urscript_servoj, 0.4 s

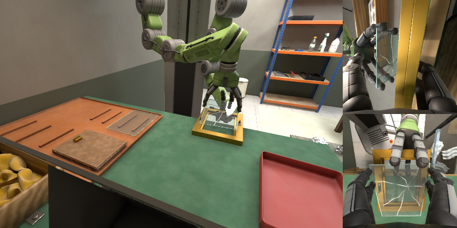R joints -41 9 55 44 130 149 91, 410 146 80, -18 7 -98, 29 96 1, 121, tips 18 -69 148, 18 69 148, -18 69 148, -18 -68 148. L joints 29 -25 5 75 -81 94 16, 404 155 40, 82 -43 38, 34 -17 -93, 75, tips 18 6 146, 18 -85 142, -18 -90 139, -18 2 144. Torso joints 707. Base. Camera 1046 -39 340, -89 -3 -45, -5 100 2
servoj([-0.7178, 0.1621, 0.9610, 0.7642, 2.2648, 2.5959, 1.5892]) # right
rq_move(10) # right
set_thumb([0.018, -0.069, 0.148]) # right
set_index([0.018, 0.069, 0.148]) # right
set_middle([-0.018, 0.069, 0.148]) # right
set_ring([-0.018, -0.068, 0.148]) # right
servoj([0.5074, -0.4363, 0.0850, 1.3118, -1.4066, 1.6403, 0.2727]) # left
rq_move(104) # left
set_thumb([0.018, 0.006, 0.146]) # left
set_index([0.018, -0.085, 0.142]) # left
set_middle([-0.018, -0.090, 0.139]) # left
set_ring([-0.018, 0.002, 0.144]) # left
set_torso([0.707])
set_base([0.000, 0.000, 0.0000])

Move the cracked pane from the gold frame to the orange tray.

servoj([-0.6618, -0.0329, 1.1377, 0.8680, 2.0890, 2.5892, 1.5074]) # right
rq_move(39) # right
set_thumb([0.018, -0.045, 0.152]) # right
set_index([0.018, 0.030, 0.152]) # right
set_middle([-0.018, 0.032, 0.152]) # right
set_ring([-0.018, -0.029, 0.153]) # right
servoj([0.5054, -0.4376, 0.0852, 1.3130, -1.4049, 1.6379, 0.2723]) # left
rq_move(107) # left
set_thumb([0.018, 0.004, 0.145]) # left
set_middle([-0.018, -0.091, 0.140]) # left
